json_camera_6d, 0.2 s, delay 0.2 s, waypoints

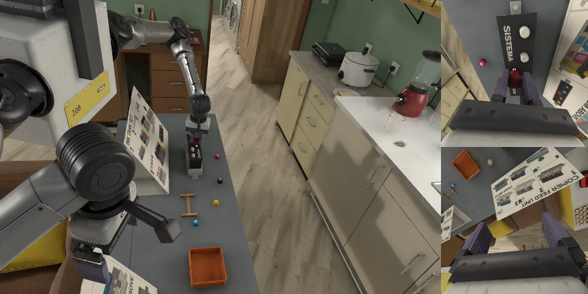R -169 152 475, -10 78 62, -19 60 -78, 94. L -102 -35 1313, -10 78 62, -99 -15 2, 24. Base. Camera 1791, 10 -78 -62
{"right": {"position": [-0.169, 0.152, 0.475], "rotation": [0.975, 0.202, -0.089, -0.194, 0.596, -0.779], "gripper": 0.094}, "left": {"position": [-0.102, -0.035, 1.313], "rotation": [-0.104, 0.611, -0.784, -0.989, -0.146, 0.018], "gripper": 0.024}, "base": [0.000, 0.000, 0.000]}

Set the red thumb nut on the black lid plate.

{"right": {"position": [-0.169, 0.152, 0.475], "rotation": [0.975, 0.202, -0.089, -0.194, 0.596, -0.779], "gripper": 0.094}, "left": {"position": [-0.103, -0.031, 1.314], "rotation": [-0.103, 0.614, -0.782, -0.989, -0.144, 0.018], "gripper": 0.016}, "base": [0.000, 0.000, 0.000]}
